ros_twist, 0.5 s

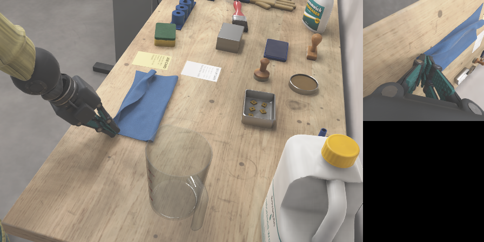R 605 -416 28, 57 2 -82, 82 3 57, 2. Camera 391 -1044 646, 41 62 -67, 87 -49 7

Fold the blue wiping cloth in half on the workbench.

twist: {linear: {x: 0.008, y: 0.001, z: 0.005}, angular: {x: 0.00, y: 0.00, z: 0.00}}
gripper: {position: 0.014}
